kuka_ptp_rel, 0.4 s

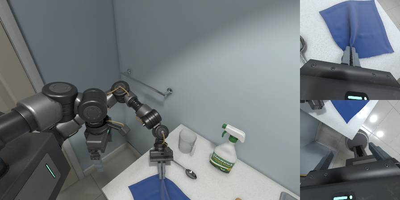R joints 161 -12 -117 81 -49 74 -164, 378 76 1175, 0 0 -100, 0 -100 0, 110. L joints -65 146 56 93 -25 34 82, 599 128 928, 5 -67 -74, -100 -8 0, 4. Torso joints 592. Camera 532 -240 1618, 0 83 -56, 100 1 2

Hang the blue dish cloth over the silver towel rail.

R: PTP_REL {A1 0.14, A2 0.31, A3 0.36, A4 0.46, A5 -0.12, A6 -0.24, A7 0.21}
L: PTP_REL {A1 4.78, A2 -2.66, A3 0.99, A4 3.45, A5 -1.80, A6 -0.97, A7 3.91}
L: GRIP(0.0)
